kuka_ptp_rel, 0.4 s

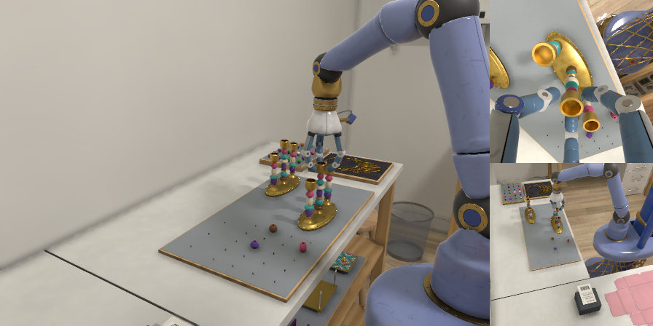R joints 28 18 -3 99 1 63 -151, 443 -222 982, 0 0 -100, -50 87 0, 33, tips 0 -25 147, 21 12 147, -21 12 147. Torso joints 480. Base. Camera 92 715 1330, 50 -80 -33, -85 -53 0

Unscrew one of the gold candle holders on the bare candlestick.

PTP_REL {A1 -0.36, A2 0.03, A3 -0.44, A4 -0.01, A5 0.16, A6 -0.03, A7 2.38}
GRIP(35.7)
